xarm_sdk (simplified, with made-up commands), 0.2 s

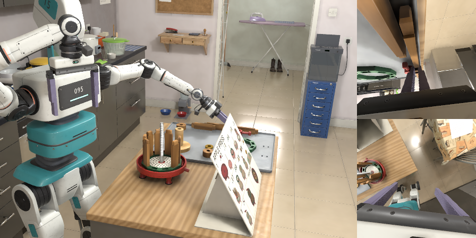R 360 -230 1260, 0 0 -100, -34 -94 0, 128. L 535 714 914, 76 21 -62, -27 96 0, 11. Base. Camera 1248 -1099 1679, -47 81 -35, 86 51 2
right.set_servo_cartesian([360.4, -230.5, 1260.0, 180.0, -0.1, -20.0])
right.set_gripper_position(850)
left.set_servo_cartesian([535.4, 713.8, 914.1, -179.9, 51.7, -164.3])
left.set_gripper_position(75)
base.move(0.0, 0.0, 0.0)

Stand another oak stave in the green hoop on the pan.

right.set_servo_cartesian([360.3, -230.5, 1260.0, 180.0, -0.1, -20.0])
left.set_servo_cartesian([536.2, 712.1, 931.1, -180.4, 51.8, -165.0])
left.set_gripper_position(2)
